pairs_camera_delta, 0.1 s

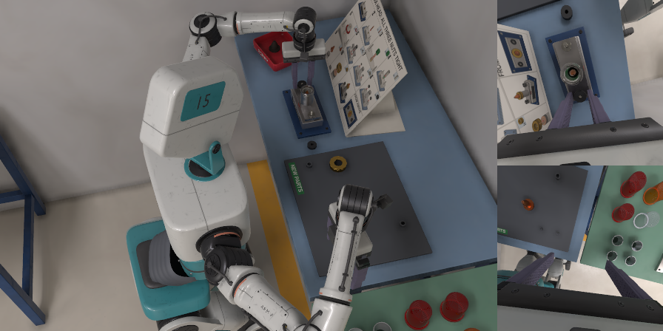R 228 224 1376, 4 59 81, 32 76 -57, 128. L 174 -268 1869, 4 59 81, -100 9 -2, 36. Base. Camera 1425, -4 -59 -81

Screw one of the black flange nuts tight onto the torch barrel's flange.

R: position x=+0 y=+0 z=+0 | L: position x=+0 y=+0 z=+0 rotation rx=-1.6 ry=-15.9 rz=-22.4 | base forward=+0 left=+0 turn_left=+0.0
